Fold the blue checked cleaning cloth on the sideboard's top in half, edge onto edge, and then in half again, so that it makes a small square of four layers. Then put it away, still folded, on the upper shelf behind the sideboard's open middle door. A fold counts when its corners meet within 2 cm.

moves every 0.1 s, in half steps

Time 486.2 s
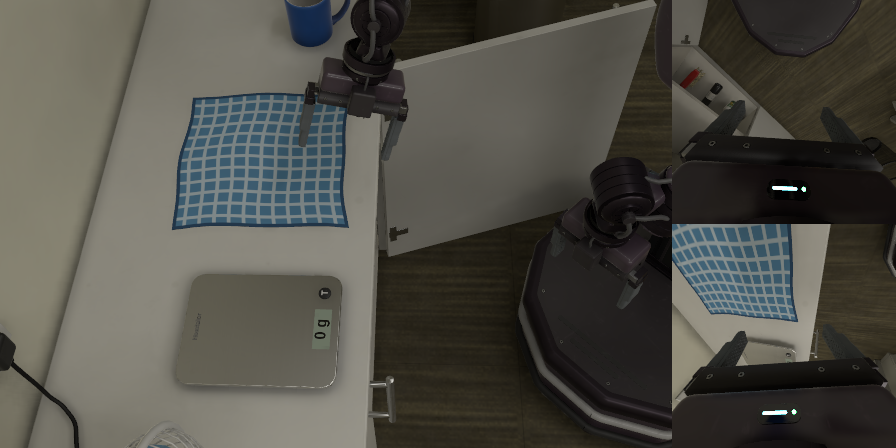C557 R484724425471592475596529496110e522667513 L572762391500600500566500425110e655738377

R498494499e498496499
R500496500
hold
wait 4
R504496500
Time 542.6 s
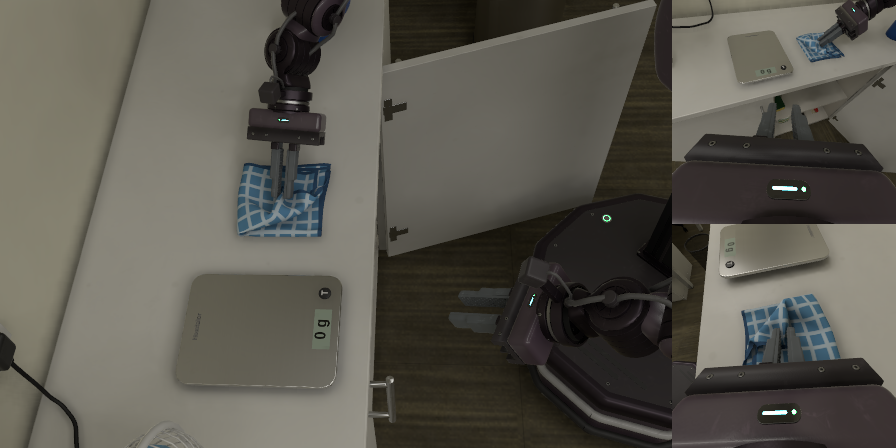C557 R458748422487564425402501518009e525669516 L519722359426557536544500590022e642672310

hold
R503498499500500500495
hold
hold
hold
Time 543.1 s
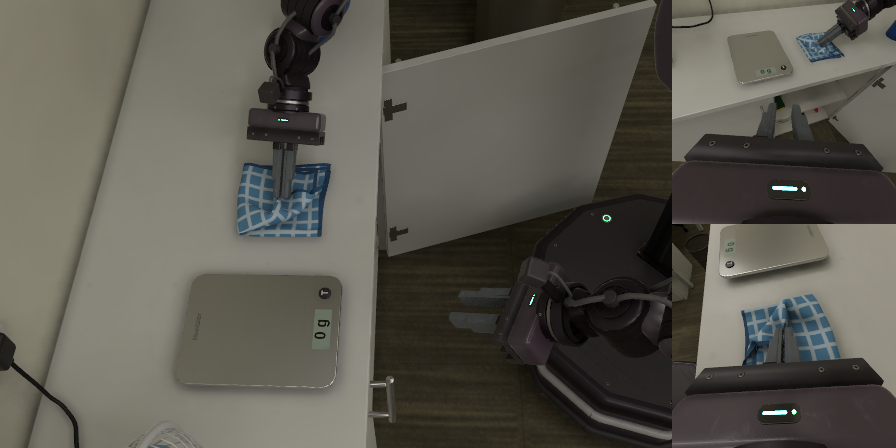C557 R458748422487564425402501518002e525669516 L519722359426557536544500590022e642672310

R504484498501508503500
R506472494501516503500
R510466492499522502500
R512466489499524502500
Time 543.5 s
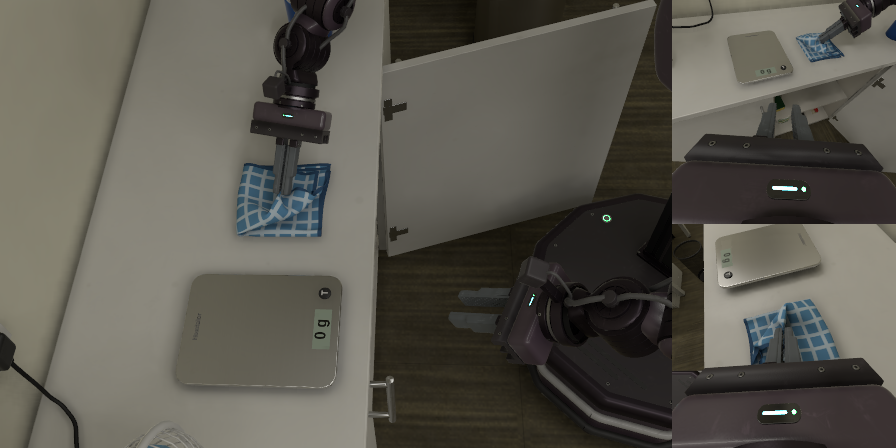C557 R459743421478564426404500528002e527667519 L519722359426557536544500590022e642672310

R512472489500528500500
R510478487500530500500
R512484489499526502500
R510488492499520502500
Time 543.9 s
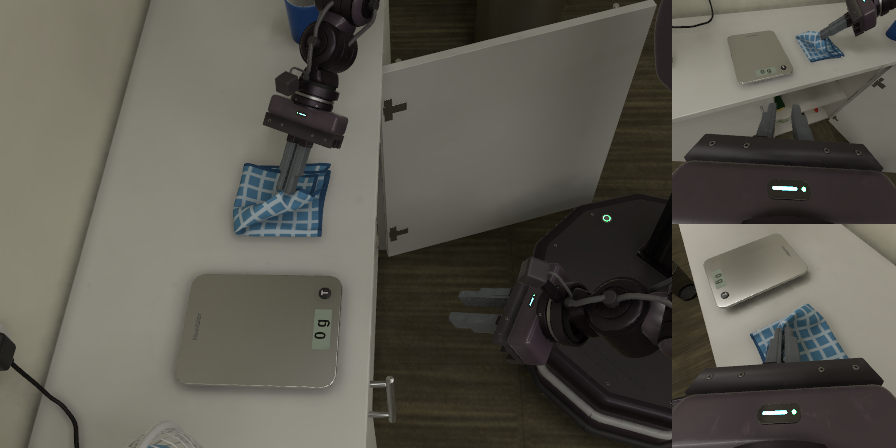C557 R461739418464564432412500547002e530665521 L519722359426557536544500590022e642672310

R507492497500512500500
hold
hold
hold
hold
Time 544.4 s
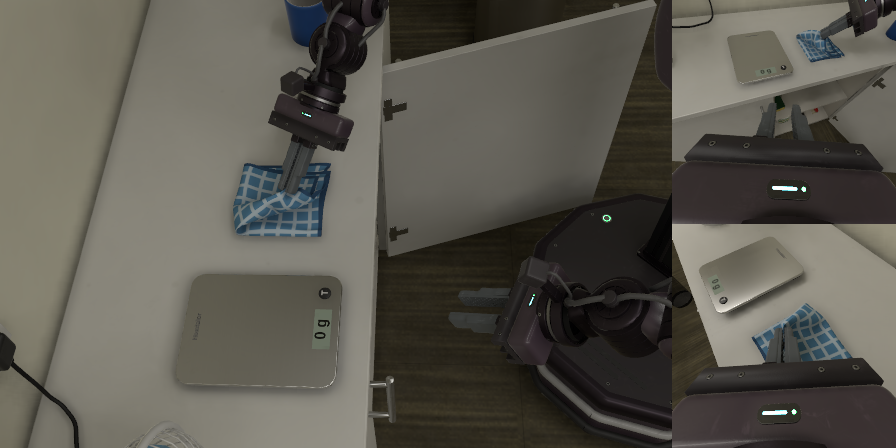C557 R462738418460564434414500552002e530664521 L519722359427557536544500590022e642672310

hold
R508498495500512500500
R512498491500522500500
R517498487500528500500
